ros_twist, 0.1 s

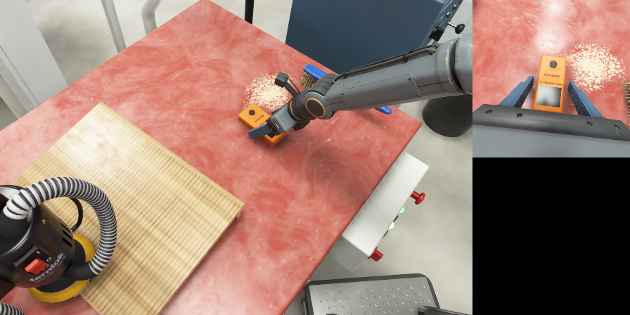R 567 468 922, 40 35 -85, 66 -75 0, 87. Camera -42 619 1732, 53 -7 -85, -8 -100 3

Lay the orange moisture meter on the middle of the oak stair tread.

twist: {linear: {x: 0.000, y: 0.000, z: 0.000}, angular: {x: 0.00, y: 0.00, z: 0.00}}
gripper: {position: 0.047}
